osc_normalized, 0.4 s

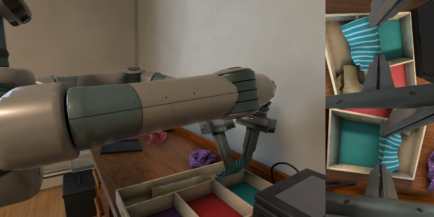R 776 -192 118, -14 4 -99, 6 100 3, 4. L 686 -182 115, 13 -38 -92, -6 -93 37, 3. Base. Camera 158 -584 423, 52 84 -18, 85 -52 2

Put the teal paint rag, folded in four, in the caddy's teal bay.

[-0.013, -0.108, -0.067, -0.034, 0.004, 0.001, 1.00, -0.010, -0.108, -0.067, 0.000, 0.000, 0.000, 1.00, 0.000, 0.000, 0.000]
